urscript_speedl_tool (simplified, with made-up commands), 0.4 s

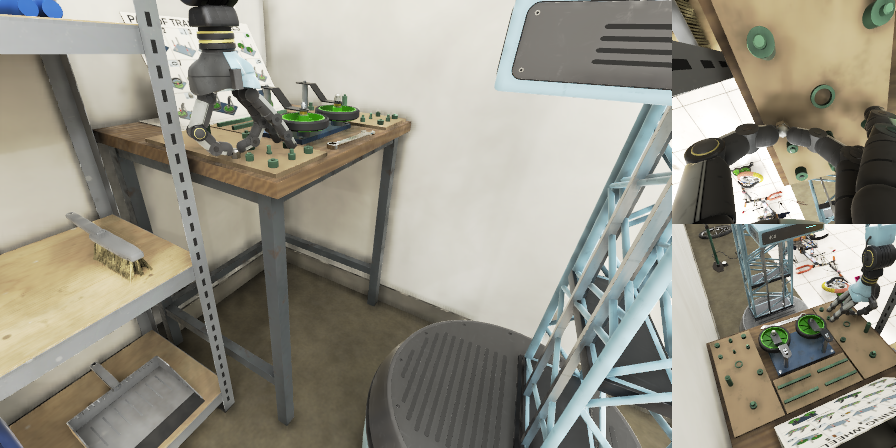R -191 190 626, 5 100 3, 78 -6 63, 9, tips 0 -19 158, 30 110 169, 0 13 160, -30 109 169. Base. Camera 1012, 2 49 87, 100 -3 0

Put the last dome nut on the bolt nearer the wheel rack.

speedl(in_tool([0.000, 0.000, -0.014, 0.00, 0.00, 0.00]), a=5)
rq_move(255)
set_thumb([0.000, 0.000, 0.000])
set_index([0.000, 0.000, 0.000])
set_middle([0.000, 0.000, 0.000])
set_ring([0.000, -0.002, -0.001])
set_base([0.000, 0.000, 0.000])
